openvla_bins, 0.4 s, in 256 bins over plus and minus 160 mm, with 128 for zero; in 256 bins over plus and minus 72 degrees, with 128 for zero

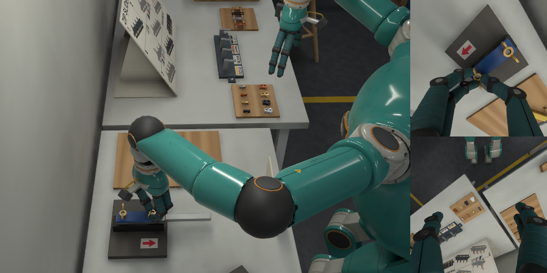R 209 -208 1277, -3 72 69, -47 60 -65, 126, tips 0 -75 146, 12 74 147, -12 74 147. L -118 164 1122, -3 72 69, -74 -49 47, 4, tips 0 12 145, 12 -14 146, -12 -5 145. Camera 971, 3 -72 -69

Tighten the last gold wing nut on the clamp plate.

128 128 128 128 128 128 255 128 128 128 128 128 128 128 128 128 128 128 128 126 182 180 0 128 128 128 128 128 128 128 128 128
